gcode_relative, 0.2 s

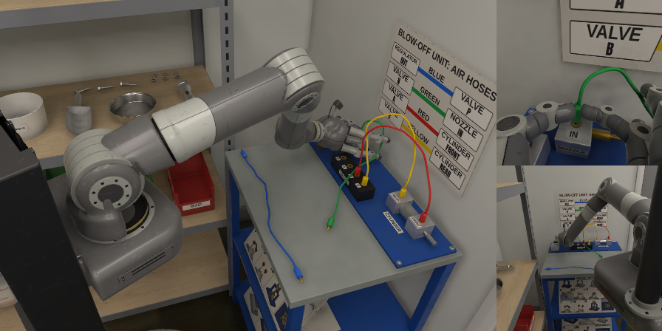R 883 13 82, 92 -24 -29, -25 -97 0, 5, tips 0 -17 160, 30 95 176, 0 11 162, -30 95 176. Base. Camera -125 -590 870, 51 58 -64, 75 -66 1

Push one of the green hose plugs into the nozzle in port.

G91 G1 X0.0 Y0.0 Z0.0 A0.0 B0.0 C0.0 S0.0
